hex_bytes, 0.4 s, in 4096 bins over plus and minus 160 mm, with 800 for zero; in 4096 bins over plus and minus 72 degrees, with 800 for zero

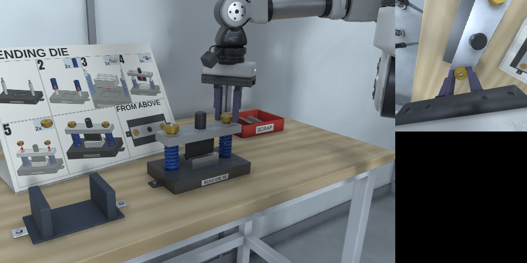R 71 215 788, 0 100 0, -94 0 35, 28. Base. Camera 1061, 1 31 95, 100 -2 0

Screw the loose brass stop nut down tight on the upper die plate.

80080180080C7FBBFDA67800800800
